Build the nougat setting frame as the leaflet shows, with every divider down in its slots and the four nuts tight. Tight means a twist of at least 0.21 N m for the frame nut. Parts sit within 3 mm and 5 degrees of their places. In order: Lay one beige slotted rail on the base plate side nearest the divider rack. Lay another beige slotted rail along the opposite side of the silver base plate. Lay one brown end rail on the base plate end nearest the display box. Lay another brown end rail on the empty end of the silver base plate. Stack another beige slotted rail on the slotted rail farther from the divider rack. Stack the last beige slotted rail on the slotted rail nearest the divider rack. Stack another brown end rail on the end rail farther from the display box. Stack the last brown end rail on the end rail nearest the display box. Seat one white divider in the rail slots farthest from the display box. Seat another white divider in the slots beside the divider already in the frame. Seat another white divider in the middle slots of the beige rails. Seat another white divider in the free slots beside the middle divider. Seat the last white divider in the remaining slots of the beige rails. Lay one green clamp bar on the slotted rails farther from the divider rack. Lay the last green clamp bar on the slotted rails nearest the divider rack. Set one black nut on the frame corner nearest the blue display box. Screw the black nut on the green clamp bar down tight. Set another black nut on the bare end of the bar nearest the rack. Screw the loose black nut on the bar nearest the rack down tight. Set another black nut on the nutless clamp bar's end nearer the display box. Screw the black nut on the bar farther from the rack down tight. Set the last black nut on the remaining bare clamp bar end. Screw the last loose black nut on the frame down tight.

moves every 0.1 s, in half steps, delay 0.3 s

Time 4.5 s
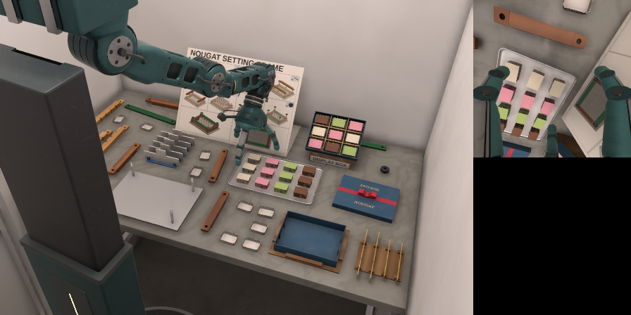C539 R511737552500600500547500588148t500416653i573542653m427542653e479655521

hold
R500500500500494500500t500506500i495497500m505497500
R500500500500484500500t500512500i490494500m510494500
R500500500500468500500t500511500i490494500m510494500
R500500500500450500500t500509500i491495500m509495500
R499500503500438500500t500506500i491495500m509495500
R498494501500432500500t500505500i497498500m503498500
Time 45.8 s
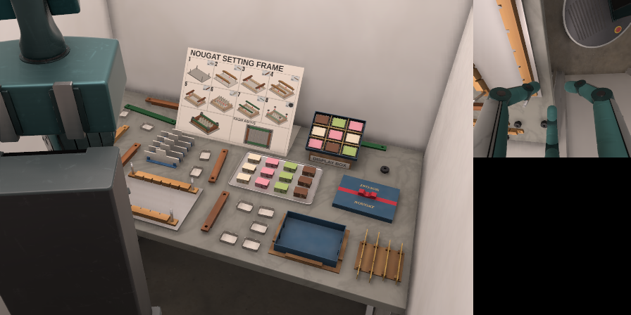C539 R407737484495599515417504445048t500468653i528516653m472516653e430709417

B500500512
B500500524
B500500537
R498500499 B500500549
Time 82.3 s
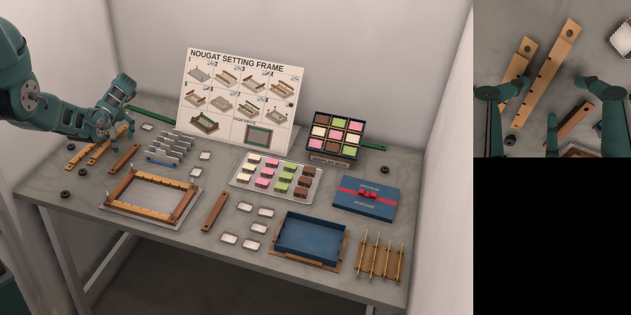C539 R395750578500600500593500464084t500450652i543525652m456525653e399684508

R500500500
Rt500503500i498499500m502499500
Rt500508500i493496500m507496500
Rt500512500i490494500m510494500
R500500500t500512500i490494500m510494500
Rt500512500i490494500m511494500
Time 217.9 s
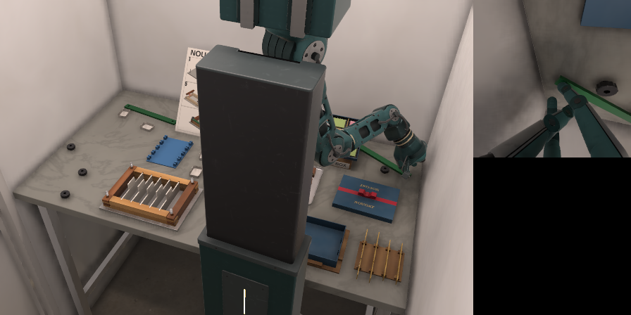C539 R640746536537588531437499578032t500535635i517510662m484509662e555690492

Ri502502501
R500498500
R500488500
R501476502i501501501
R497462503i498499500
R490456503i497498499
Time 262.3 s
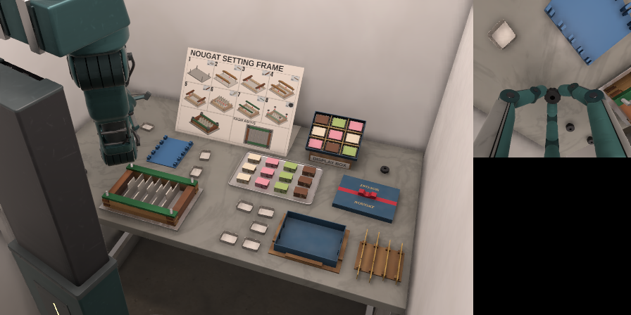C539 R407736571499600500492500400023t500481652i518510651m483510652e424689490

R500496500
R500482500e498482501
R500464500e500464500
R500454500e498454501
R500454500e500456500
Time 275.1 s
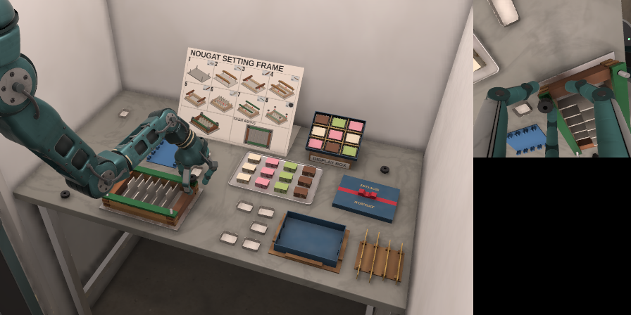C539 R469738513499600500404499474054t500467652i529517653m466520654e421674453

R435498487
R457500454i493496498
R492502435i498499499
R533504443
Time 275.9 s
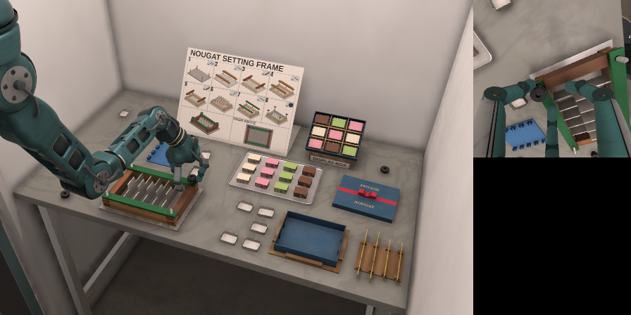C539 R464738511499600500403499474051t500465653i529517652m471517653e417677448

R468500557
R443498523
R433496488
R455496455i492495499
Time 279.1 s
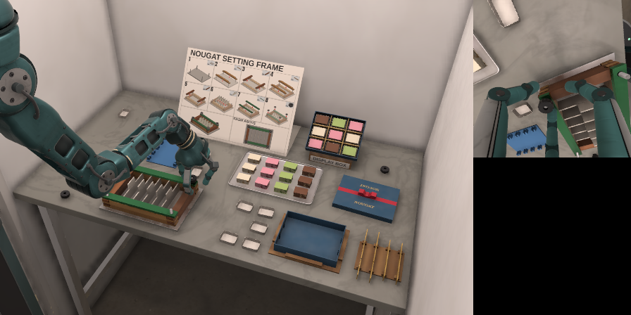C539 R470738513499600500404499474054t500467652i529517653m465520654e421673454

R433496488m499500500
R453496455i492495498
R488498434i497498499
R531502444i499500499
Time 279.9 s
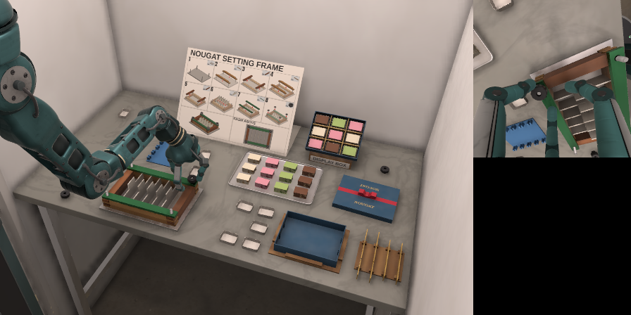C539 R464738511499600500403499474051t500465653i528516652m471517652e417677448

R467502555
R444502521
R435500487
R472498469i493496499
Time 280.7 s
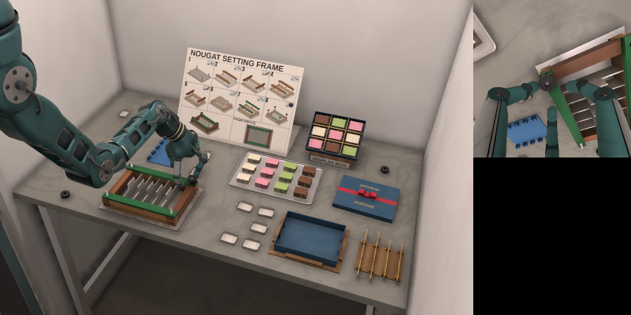C539 R461738518500600500403500474051t500466653i529517652m471517652e418675453

hold
hold
hold
R526500504501500498500
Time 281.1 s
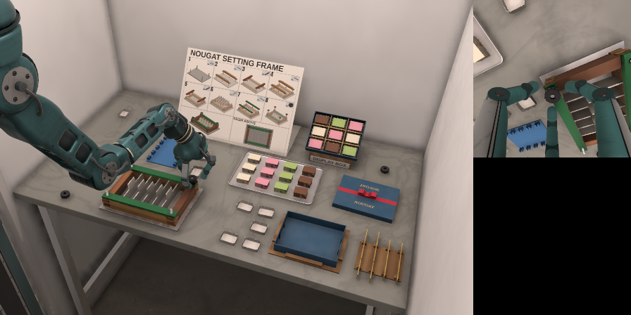C539 R466738516499600500403499474050t500467653i529517652m471517652e419674453

R544502513
R514502529
R466500538
R438498511
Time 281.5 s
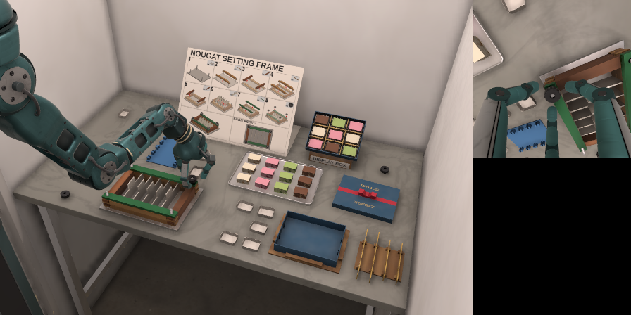C539 R469738517500600500403500474050t500467652i529517652m471517652e421673455

R433498480i495497499
R465500448i495497499
R505502435i498499500
R544508444
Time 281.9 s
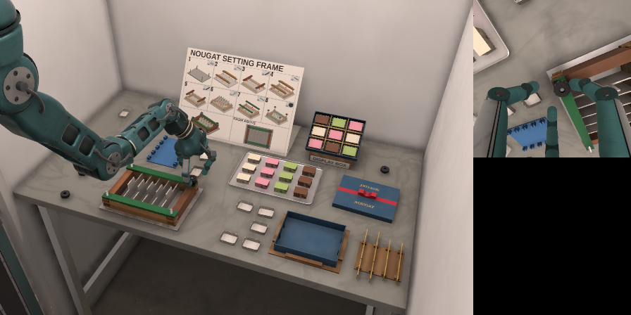C539 R463738520500600500403500474052t500467652i531518653m471517652e417674454

R560506474t500508498
R554502522
R534502556t500501500i501500500
R500500565t500499500m507496499
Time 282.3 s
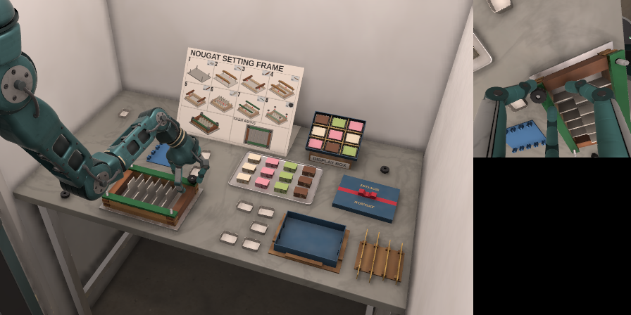C539 R466739510500600500403500474051t500466653i529517653m471517652e418677448

R461500553
R442498512m501499500
R438496478i494496499
R464498446i494497498
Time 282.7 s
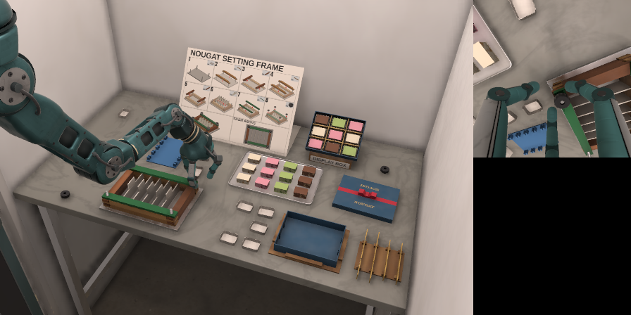C539 R469739520500600499403500474052t500467652i532518653m471517652e421671458

R502500438i498499499
R540504449t500506499
R561502478t500510499i501500501
R556498523t500504500
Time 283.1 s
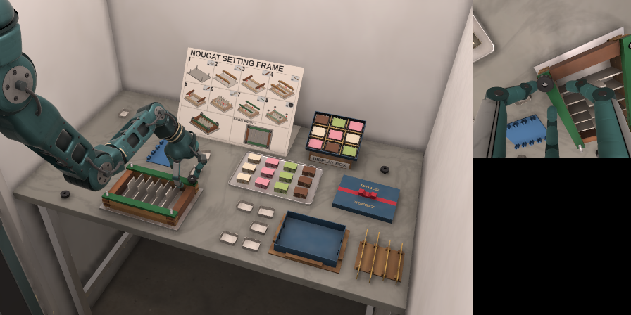C539 R460738515501600501404501473055t500458654i529517652m472516652e415677449

R534498556t500501500
R500498565t500499500
R461500553
R442500512t500499500
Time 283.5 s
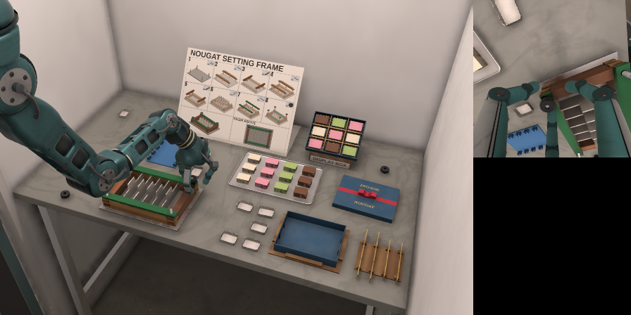C539 R470738514500600500404500474053t500468652i529517653m467519653e421673455

R438500478i492496498
R466500444i493496498
R502500436i498499499
R541504447
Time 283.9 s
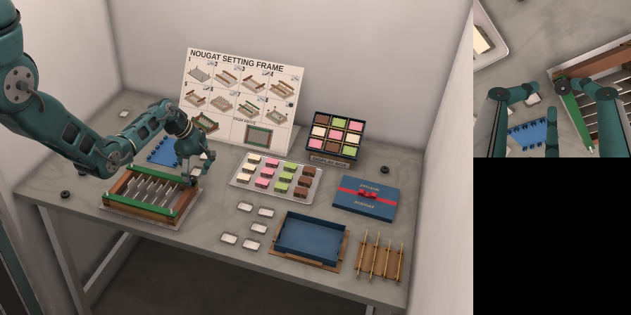C539 R463738521500600500403500474052t500467652i532518653m471517652e417674455

R561504478t500509498
R556498523t500503499
R534498554
R499500560t500499500
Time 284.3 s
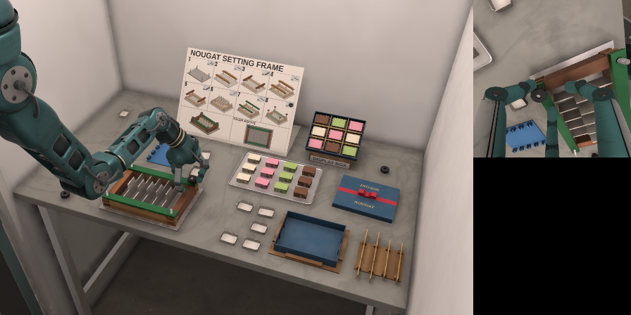C539 R465739511500600500403500474051t500465653i529516652m471517652e418676449

R461500547
R441498510
R436498477
R466500446i495497499
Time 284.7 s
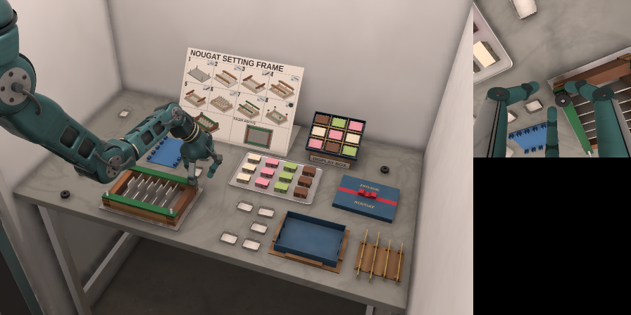C539 R469739520500600499403500474052t500467652i531518653m471517652e421671458

R504502437i499499500
R543504446
R560502474t500509499
R554496522t500503500
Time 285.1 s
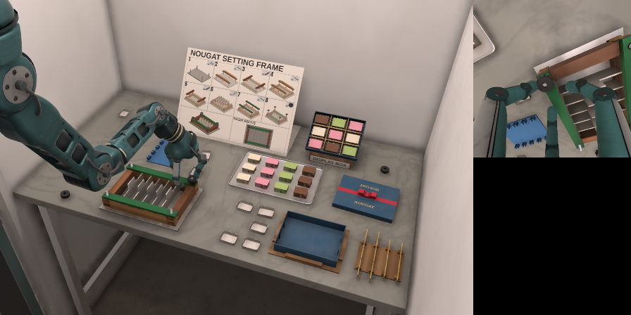C539 R460738516501600502404501473055t500460653i529517652m471517652e415677449

R532498555
R497498566t500499500
R464502552
R465500506
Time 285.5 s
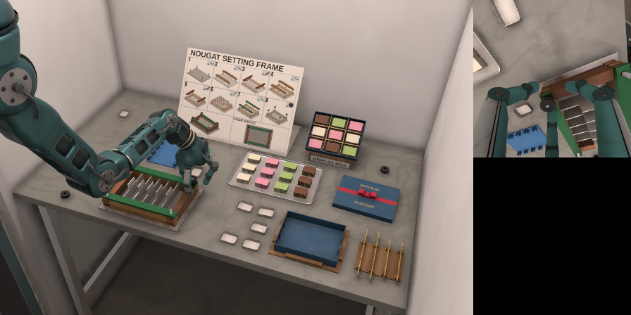C539 R470738514500600501404500474053t500467652i529517652m467519653e421673454

R477498470502496501500i492495499
R491498466502470501500i492495498
R499500483500440500500i497499500
R503502497500426500500
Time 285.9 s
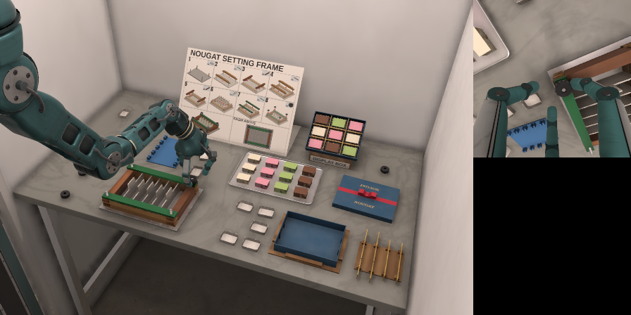C539 R466738520500600500404500473053t500466652i533519653m471517652e419674455

R504502501500430500500i501501500
R502500499500456500500
R501500498
hold
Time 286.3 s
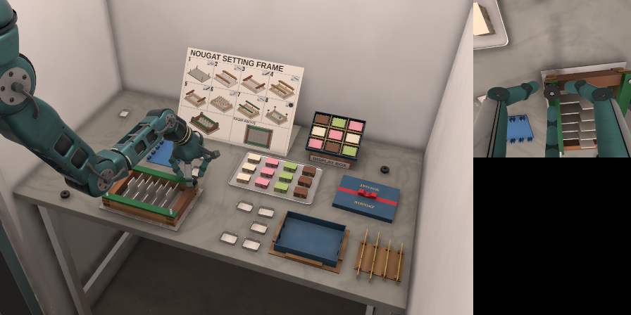C539 R465738516500600500423500436050t500466652i528516653m471517652e418677448

hold
R501498498500500500500t500503500i498499500m502499500
R504498495t500505500i496498500m504498500
Rm504498500
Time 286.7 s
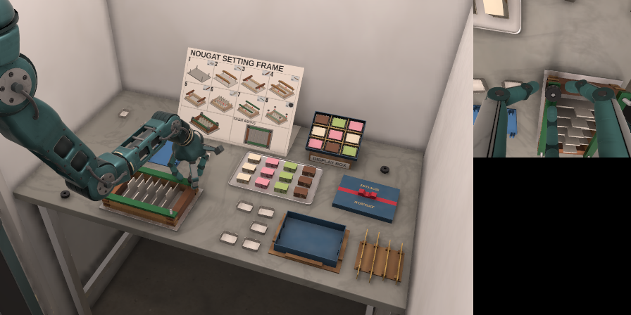C539 R465738516500600500432500426050t500466652i529517652m471517652e418677447

R501500498500504500500t500505500i496498500m504498500
R498500499500528500500t500505500i496498500m504498500
R498498499500554500500t500505500i496498500m504498500
R502498501500568500500t500505500i496498500m504498500
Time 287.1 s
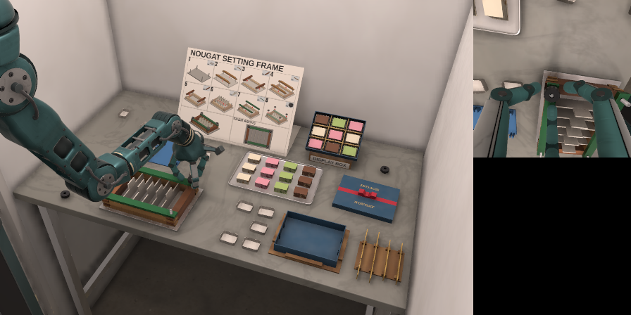C539 R466738515500600500432500427042t500471652i526515652m475515652e418677447

R502500501500570500500t500505500i496498500m504498500
R500500500500570500500t500499500i496498500m504498500
R500500500500570500500t500499500i496498500m504498500
R500500500500570500500i496498500m504498500
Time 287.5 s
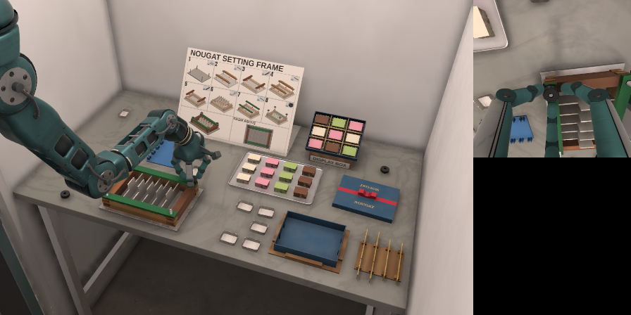C539 R466738515500600500409500459031t500477653i521512652m479512652e418675451

R499500502500570500500i496498500m501500500
R500500500498570499500i496498500
R502500501498570499500i498499500
R502500501500570500500t500512495i486492492m517490492
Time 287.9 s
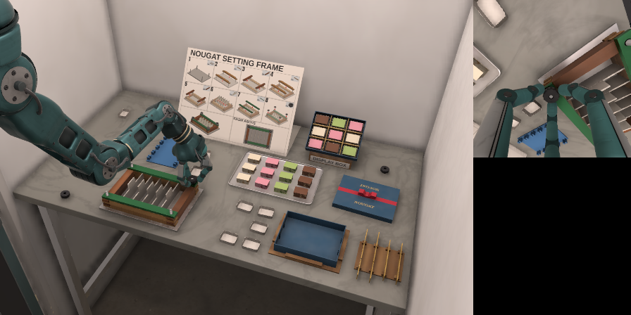C539 R466738515500600501400500510026t500477653i517510652m482511653e420671459

R502500501500570500500t500524488i473484480m531482480
R502498501500570500500t500531481i464479468m539477467
R502498499500566500500t500529482i465480470m538478468
R503496497499542502500i466480471
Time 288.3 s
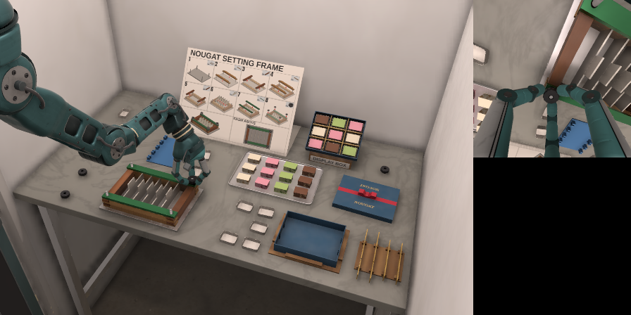C539 R465738515500600501419500558022t500479652i515509652m482510653e424664469

R503496497
hold
R501496496500500500500
hold
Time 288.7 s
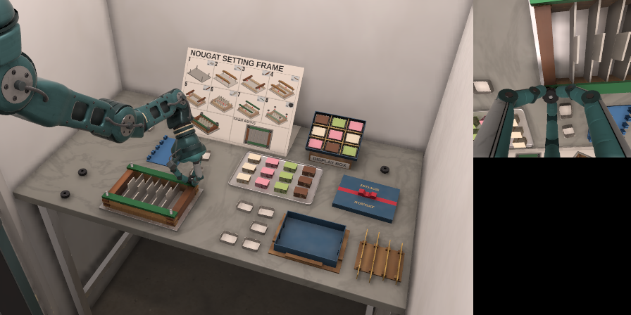C539 R465739516500600500446500584020t500481651i514508651m483510652e428657475

R501498498
hold
hold
hold
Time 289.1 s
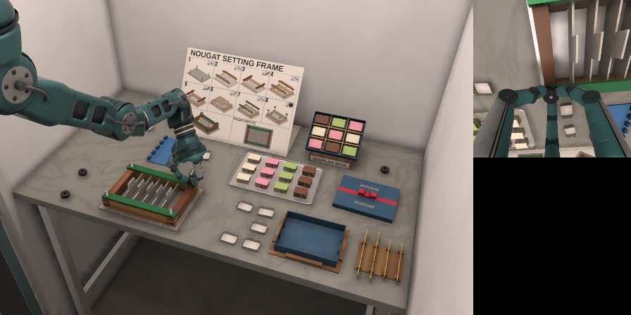C539 R465739515500600500446500584020t500481651i514508651m483510652e429656475

Rt500524486i470483477m534481474
Rt500511495i486492492m516491492
Rt500499500i500500501m500500501
Rt500499500i501500500m499500500
R501500498t500498500i501500500m499501500
Rt500498500i501500499m499500499
Rt500496500i502501499m498501499
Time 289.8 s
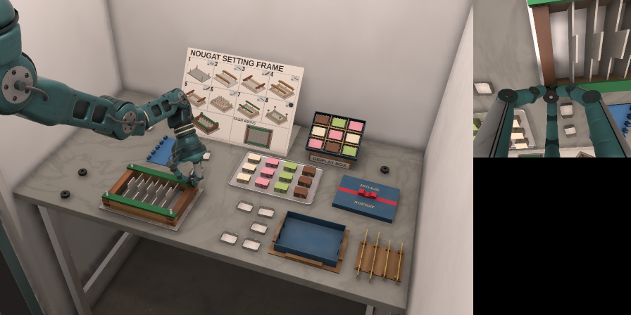C539 R465738515500600500446500584024t500479651i516509652m481511653e429656475

Rt500498500i503501499m498501499
Rt500500499
Rt500500501i504502500m498501500
R498500499500498500500t500499501i504502501m498501500
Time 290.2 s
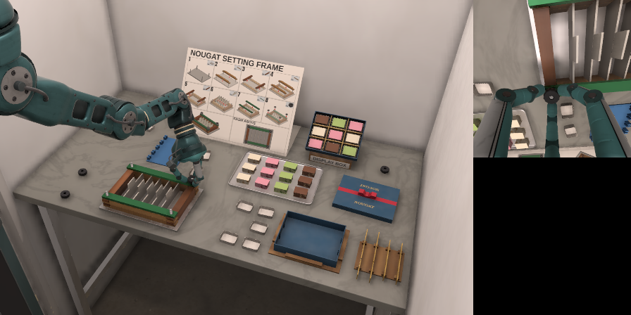C539 R466738515500600500446500584029t500476651i518510652m479512653e429656475

R500500500500470500500t500498501
R502498499500436500500t500498501i502501501
R502498499500418500500
R501498498500414500500
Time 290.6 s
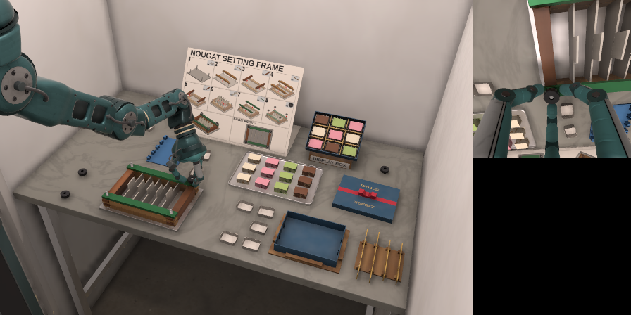C539 R465738515500600500443500582034t500475652i522512652m477513652e427658474

R501500498500414500500t500499500
R500502500502414501500
R500502500502412501500
R501500498501416498500
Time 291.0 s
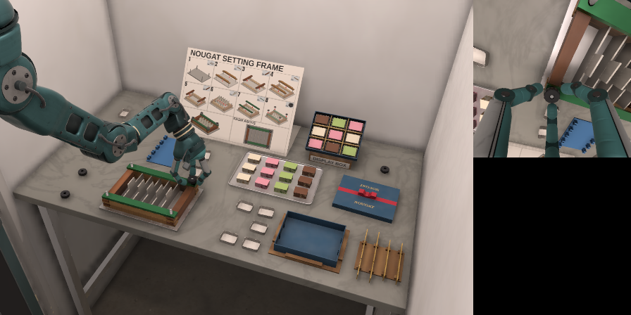C539 R466738515500600499407500536036t500473653i523513652m477514652e421669462

R501500498501442498500
hold
hold
hold
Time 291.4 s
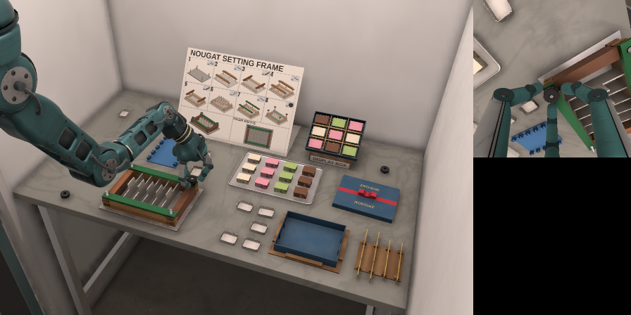C539 R466738515500600500403500475037t500473653i523513652m477514652e418675452

R500500500
R500500500500500500500t500502500i499499500m501499500
Rt500505500i496498500m504498500
Rt500505500
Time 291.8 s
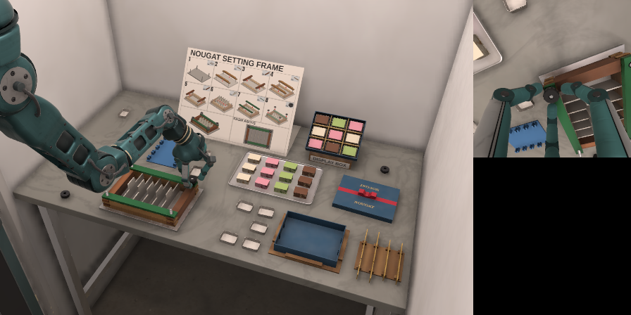C539 R466738515500600500404500471037t500473653i523513652m477514652e418675452

Rt500505500i496498500m504498500
Rt500505500i496498500m504498500
Rt500501500i496498500m504498500
R499500498500502500500i496498500m501500500
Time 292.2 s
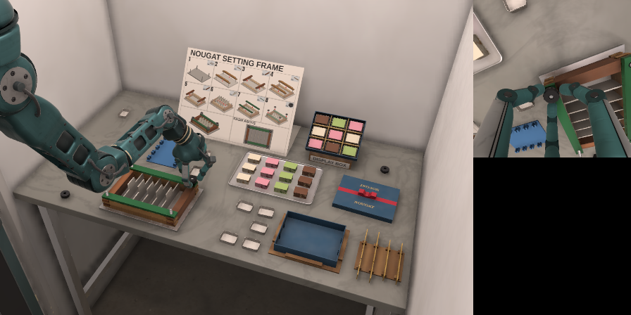C539 R466738515500600500404500470028t500478653i519511652m480511652e418675452

R498500499500524500500t500511495i489494494m512493494
R498500499500552500500t500524488i475486483m526485483
R499500502500566500500t500533480i466480471m537479470
R499498502500570500500t500533479i466480471m537478469
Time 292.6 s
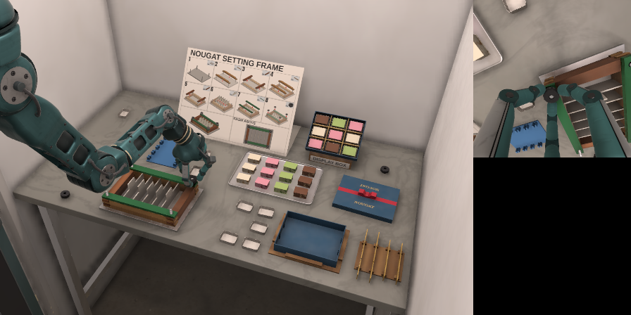C539 R466738515500600500403500477024t500479653i516509652m482511653e418675453

R500498500500572500500t500532480i467481472m536479470
R500498500500572500500
R500498500500570500500t500531481i466480472m536479470
R500498500500570500500
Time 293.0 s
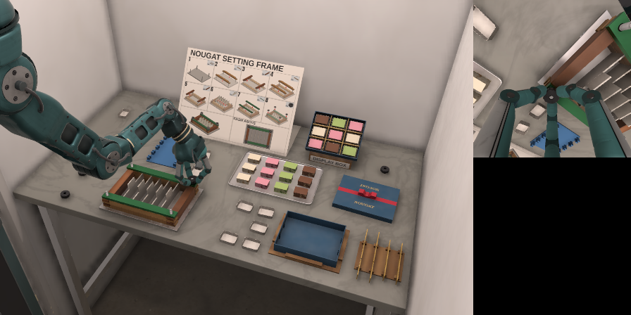C539 R466739515500600500404500528020t500481652i515508651m483510652e421670461

R501496498499556502500
R501496498499538502500
R501496498498528499500
R499500498500490500500
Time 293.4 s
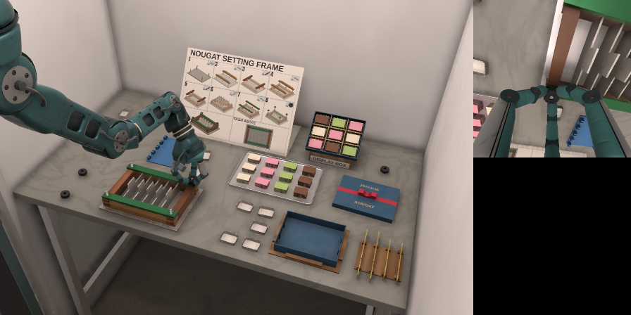C539 R466739515500600501427500568020t500482652i515508651m483510652e425662470

hold
hold
R500500500500500500500
hold
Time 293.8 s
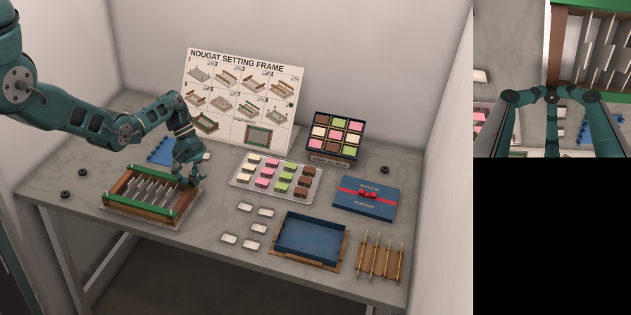C539 R466739515500600501427500569020t500482652i515508651m483510652e425662470

R498498499500492500500
R498498499500480500500
R499498498500480500500
R499498498500488500500
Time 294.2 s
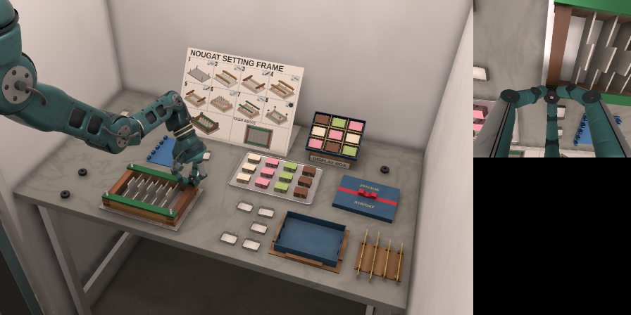C539 R466739515500600500426500567020t500482652i515509651m483510652e425663469

hold
hold
Rt500523487i473485481m529482480
Rt500508496i490494495m511493495
